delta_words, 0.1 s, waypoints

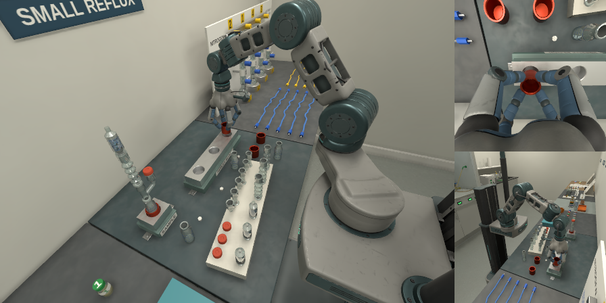R -43 490 740, 0 100 0, -95 0 -33, 36, tips 0 -26 157, 27 0 157, 0 28 157, -27 0 157. Base. Camera 604, -5 66 75, 100 7 0

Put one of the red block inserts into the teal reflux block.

R down 2 ccw 1 close 15t500513495i480500491m500480491r520500491 B500500500
